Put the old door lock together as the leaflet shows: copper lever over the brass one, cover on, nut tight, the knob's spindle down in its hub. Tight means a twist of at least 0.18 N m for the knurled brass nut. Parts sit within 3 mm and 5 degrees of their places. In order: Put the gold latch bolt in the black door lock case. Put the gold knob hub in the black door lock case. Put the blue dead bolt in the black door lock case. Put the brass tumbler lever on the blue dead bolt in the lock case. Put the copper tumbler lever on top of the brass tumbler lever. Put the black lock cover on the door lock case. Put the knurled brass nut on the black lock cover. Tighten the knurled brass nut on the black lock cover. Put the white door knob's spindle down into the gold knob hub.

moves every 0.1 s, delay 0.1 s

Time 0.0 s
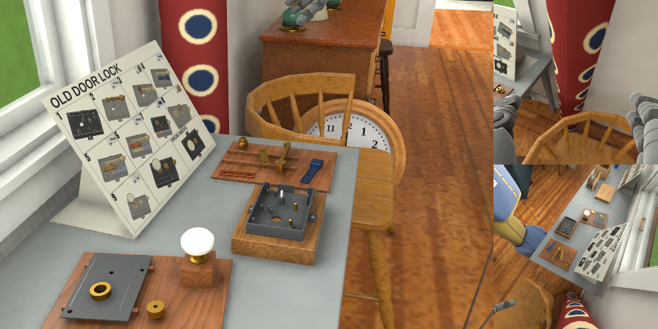C528 R537574620422563497495498600152t500408677i515590678m485590678e712493614

R500499499
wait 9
B497504494
B490514482
B484523471
B484524469
B489516479
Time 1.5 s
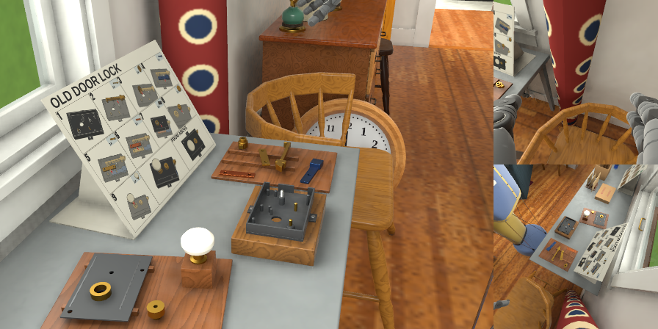C528 R550574622423563501500498600152t500408677i515590678m485590678e725493607

hold
hold
hold
hold
hold
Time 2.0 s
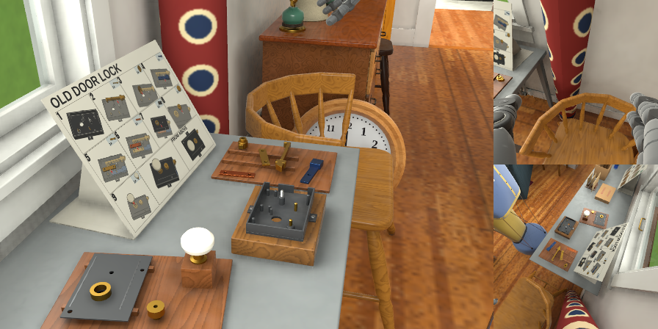C528 R559575624423563503503499600152t500408677i515590678m485590678e733493602

hold
hold
hold
hold
R499499497
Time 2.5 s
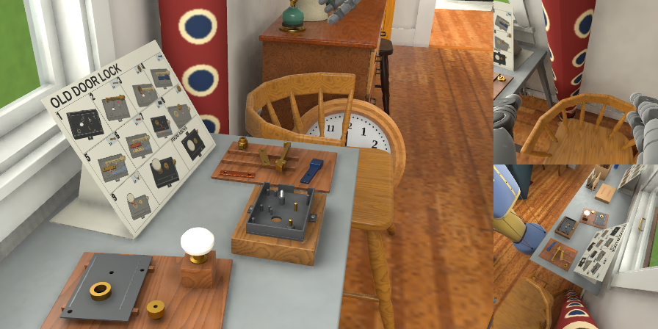C528 R560574623422563504503498600152t500408677i515590678m485590678e734493602

R497499488
R492500477500500499500t500504500i500496500m500496500
R484503461500500496500t500505500i500495500m500495500
R479506448501501492500e464493517
R479506450501501489500t500504500i500496500m500496500e457498522
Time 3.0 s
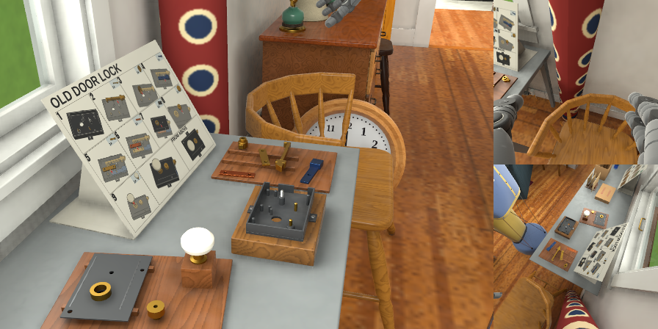C528 R557575613424565504503498600152t500412677i515586678m485586678e729491604

R482505458502501488500t500504500i500496500m500496500e452497521
R484505462502502488500i500496500m500496500e446492519
R487505466502502489500t500501500i500499500m500499500e448493516
R489503473502501491500t500508502i500494501m500494501
R492503479502501492500t500501500i500499500m500499500
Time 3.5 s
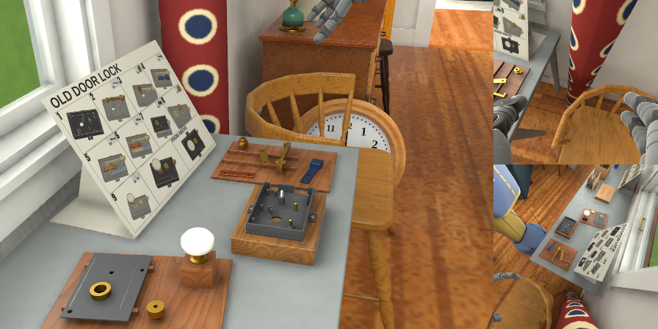C528 R548579591439578508506494600141t500417677i515581679m485581679e703488614

R493502481502501493500t500507501i500494501m500494501
R493502481501501494500t500497499i500502499m500502499
R493502481501501494500t500497499i500503499m500503499
R493502481502501493500
R493503481502501494500
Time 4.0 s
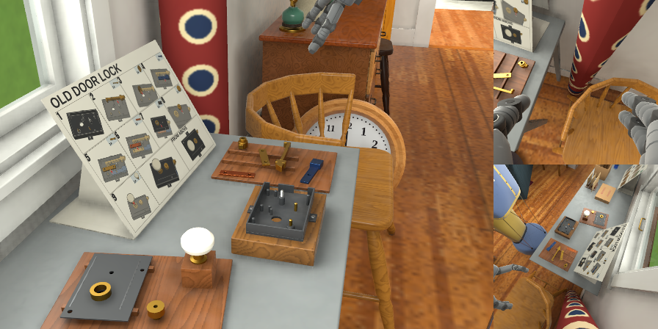C528 R544581580450586512507490599138t500419677i515579678m485579678e678485618

R493504481502501495500e466501504
R494504481501500496500
R494503481501500496500
R494503480501501496500
R494504480501501496500e468493495
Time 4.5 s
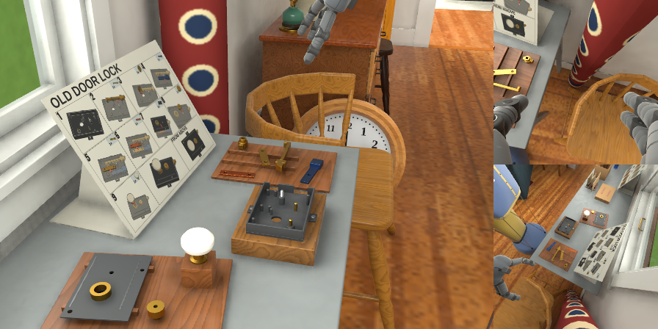C528 R540584571458590515507487599140t500418677i515580678m485580678e660480617

R494504481501501497500e471498497
R493505481501500497500e471492493
R491507475500500498500
R489510468
R488512465499500500500
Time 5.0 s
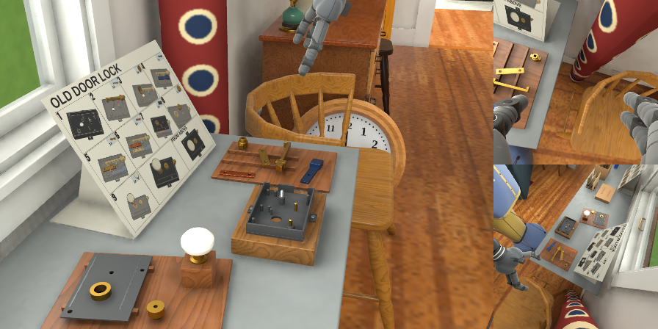C528 R535588560464592517508485598140t500418677i515580678m485580678e640471609

R487514463498500501500
R486519459496500502500
R485522456495500501500
R485524458494500494500
R485525462492500486500
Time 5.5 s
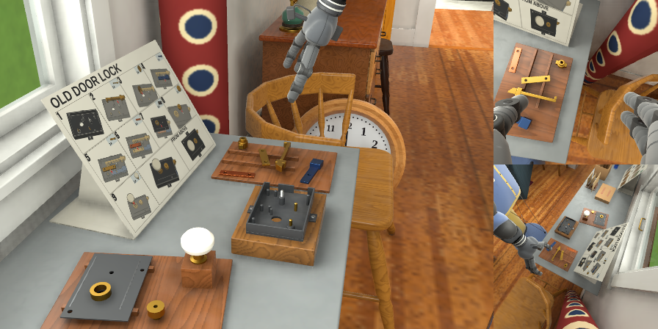C528 R528597541464592514509488599140t500418677i515580678m485580678e620464599

R485527465491500482500
R486532469493500481500
R488536473495500482500
R491536478496500486500e452524481
R495531487498500493500e468533499
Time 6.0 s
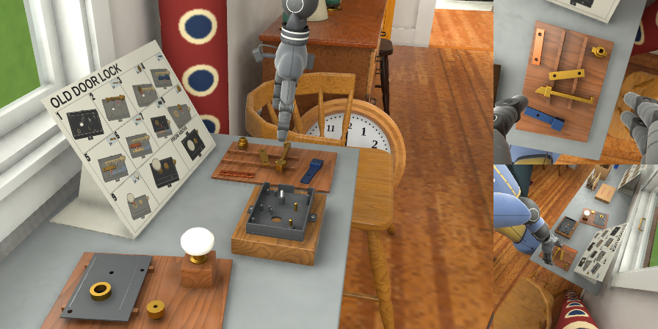C528 R521615523494600504508496600140t500418677i515581678m485581678e589465581

R499522495499500498500e484531511
R502510499
hold
hold
hold
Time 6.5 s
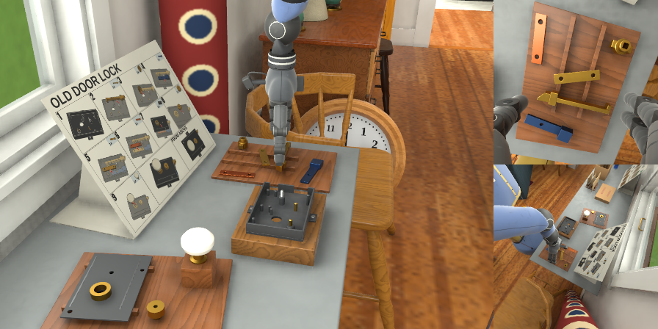C528 R520625519501600502508498600140t500418677i515581678m485581678e580475581

R500499499
hold
R501498499
hold
hold
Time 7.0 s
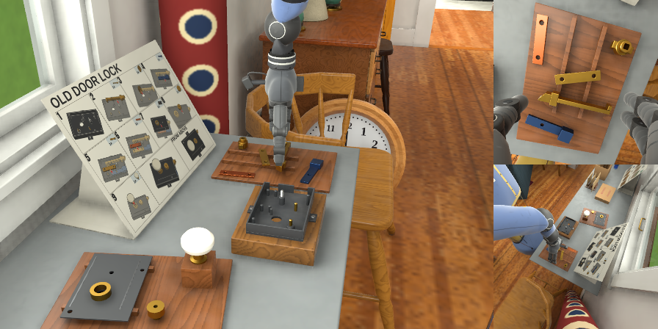C528 R519625519501600502508498600140t500418677i515581678m485581678e580475581

hold
R502485500500500501500
R504471502500500503500
R510460508501500509500
R516457515503501514500e548490529
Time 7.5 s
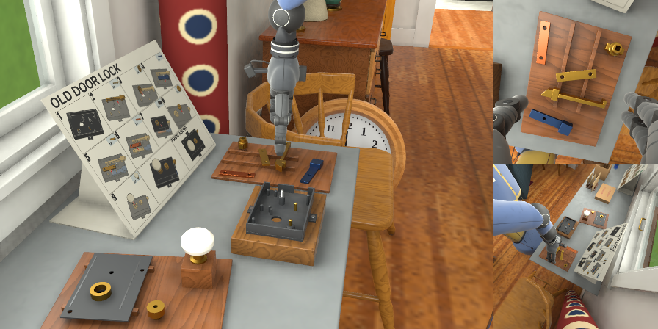C528 R521615521494600503508498600140t500418677i515581678m485581678e589470585

R517460517503501515500
R515469515503500513500
R508482509502500508500
R503492502
R501498499501500500500
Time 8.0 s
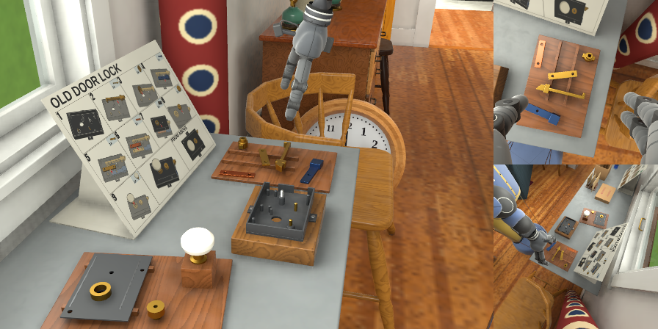C528 R526602527475597506509497600140t500418677i515581678m485581678e607468596

R501499499501500500500
hold
R502498499
hold
hold
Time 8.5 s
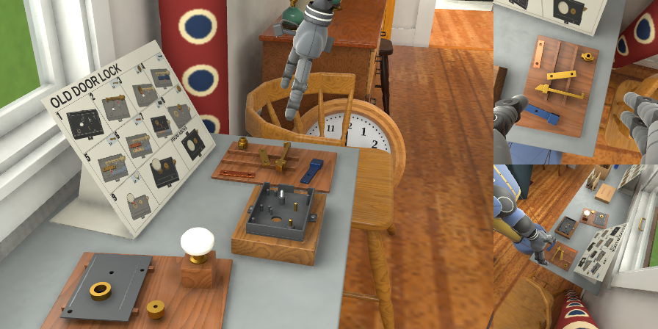C528 R526602527475597507510496599140t500418677i515581678m485581678e607468596

R501498498
R502498498
hold
hold
hold
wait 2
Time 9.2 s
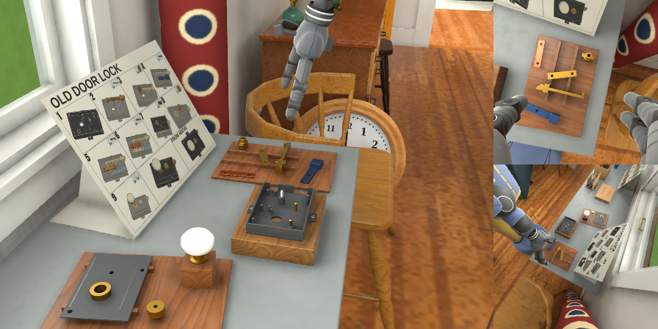C528 R527602527475597507509496599140t500418677i515581678m485581678e607468596

R501498500
R501497501
R501497502
R502497502500501501500
R502497503
R502497504500501500500
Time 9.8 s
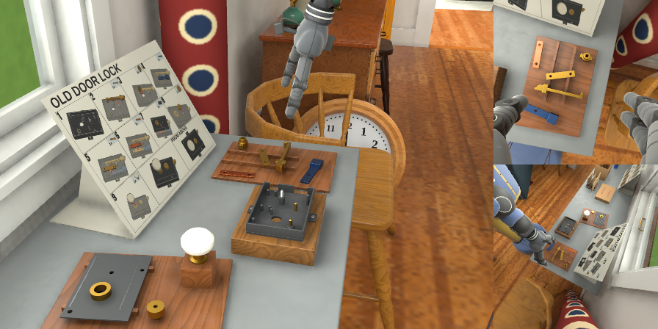C528 R527601529475596507510496599140t500418677i515581678m485581678e609468597

R501496504500501500500
R502495504500502501500e507500503
R502495505
R502495506500501500500
R503496507500502500500
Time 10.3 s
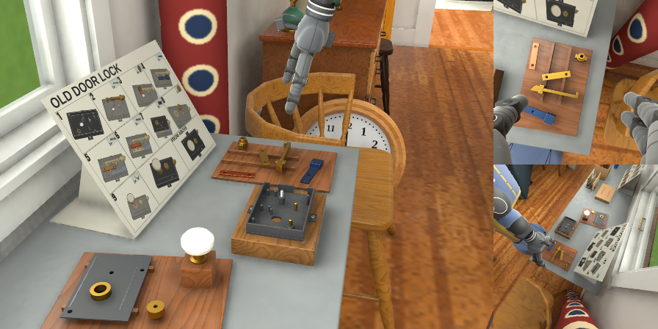C528 R527600531474596507512496599140t500418677i515581678m485581678e612468598

R503496508500502501500e509502505
R503495508500502501500
R503494508500502501500
R503494508500502501500
R503495509500503500500e510501505
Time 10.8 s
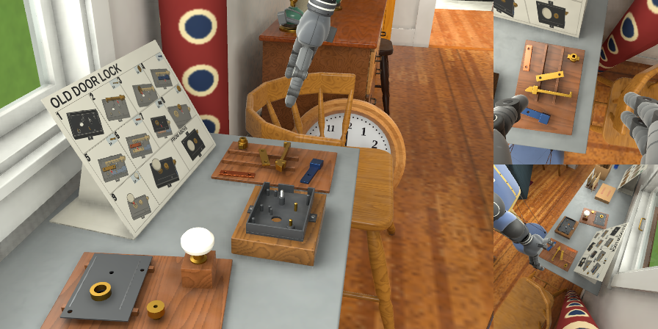C528 R528598536473596507516497599140t500418677i515581678m485581678e617468601

R504495510500503500500e511500505
R504494510500502501500e513503507
R505494510500502501500e514505508
R505495511500503501500e513505508
R504494511500503501500e513505508
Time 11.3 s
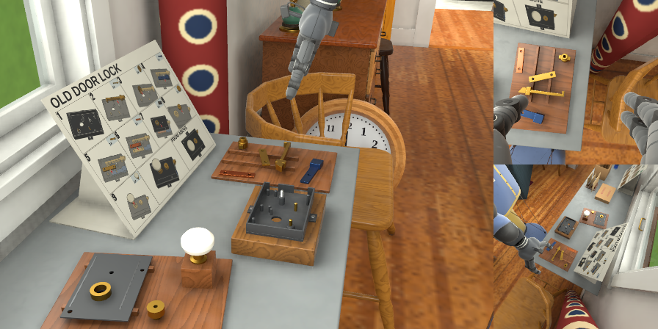C528 R530595543472596508521498598140t500418677i515581678m485581678e625469604

R505494511499503501500e514506507
R506495510499503500500e515506508
R506495511499503500500e514507508
R506495511499503501500e515507508
R506496511499504501500
